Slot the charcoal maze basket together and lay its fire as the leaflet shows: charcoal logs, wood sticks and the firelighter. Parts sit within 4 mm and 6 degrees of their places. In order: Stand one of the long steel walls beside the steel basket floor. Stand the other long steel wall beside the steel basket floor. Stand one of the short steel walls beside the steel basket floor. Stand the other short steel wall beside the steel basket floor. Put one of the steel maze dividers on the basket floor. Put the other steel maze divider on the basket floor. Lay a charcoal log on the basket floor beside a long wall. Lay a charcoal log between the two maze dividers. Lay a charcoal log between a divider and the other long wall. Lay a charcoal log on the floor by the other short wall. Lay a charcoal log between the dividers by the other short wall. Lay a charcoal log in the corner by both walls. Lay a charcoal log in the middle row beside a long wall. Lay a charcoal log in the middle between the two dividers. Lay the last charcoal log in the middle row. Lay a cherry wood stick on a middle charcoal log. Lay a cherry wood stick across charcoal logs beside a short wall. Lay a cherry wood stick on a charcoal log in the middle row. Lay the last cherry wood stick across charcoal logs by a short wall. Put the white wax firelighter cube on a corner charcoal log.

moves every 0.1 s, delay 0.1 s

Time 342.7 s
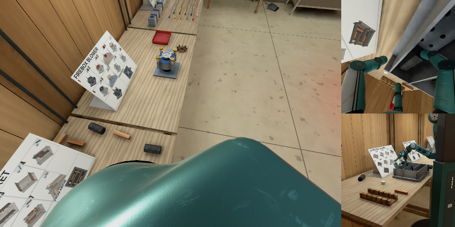C559 R417672222476586455595513473095t500463652i556532652m443533652e510647238

R500476501
R500476501
R500480500
R500485500
R501492500
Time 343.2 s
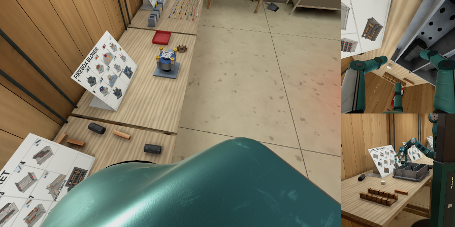C559 R417661222476586455595513473095t500463652i556532652m443533652e505647238

R500497500
hold
hold
R499499497501500500500
R497499494502499500500
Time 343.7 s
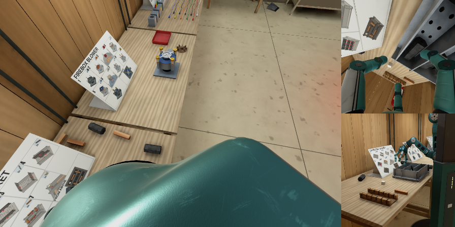C559 R417660222476586455595513473095t500463652i556532652m443533652e504647238

R494498488505499500500
R492498482508498501500
R489497475511497501500
R486496470513497501500
R485495466514497502500
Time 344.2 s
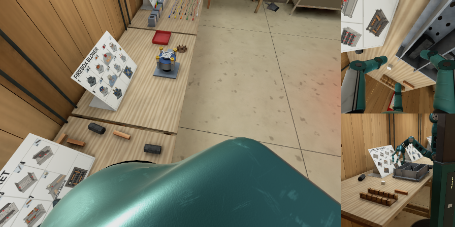C559 R412659212476592469596517479095t500463652i556532652m443533652e495648239

R484495465514497502500
R481496465513496502500
R478496466512496502500
R474497468509496503500
R469498470507495504500
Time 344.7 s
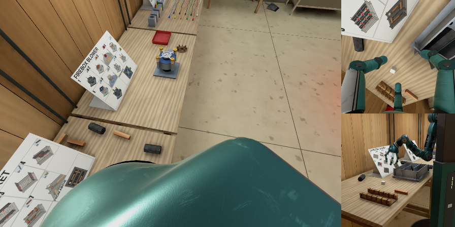C559 R401657194474596489596525490095t500463652i556532652m443533652e478645228

R466499472506494504500
R464499472505494504500
R463499472504494504500
R463499472504494504500
R462499476503495504500
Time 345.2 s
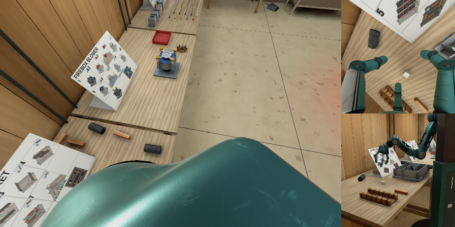C559 R382657180469595495595531503095t500463652i556532652m443533652e464639217

R461500480503495504500
R458501486502495503500
R456502490500495502500
R454503495499496502500
R453504498499496502500
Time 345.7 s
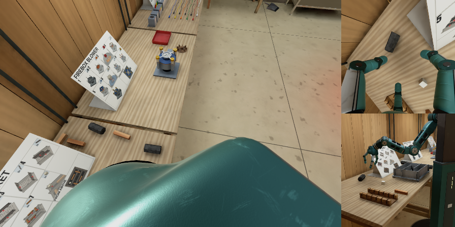C559 R360657172466594496593534512095t500463652i556532652m443533652e450629210

R454503500499496502500
R457503500499497502500
R463502500499497502500
R471502500499497502500
R480501502
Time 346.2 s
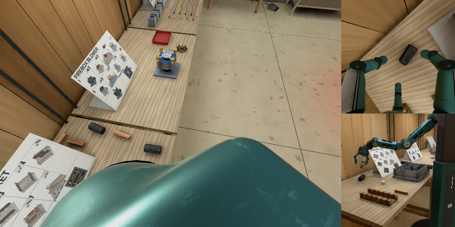C559 R340659171464593494591537518095t500463652i556532652m443533652e436615208

R488501502
hold
R498500501
hold
hold
hold
